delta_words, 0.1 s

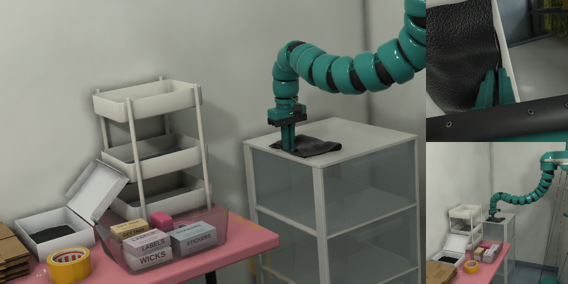R 171 556 1910, -2 100 5, -88 0 -47, 7. Camera 679, -3 26 96, 99 10 0

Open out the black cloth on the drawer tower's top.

R right 4 up 9 away 3 tipaway 1 tipright 1
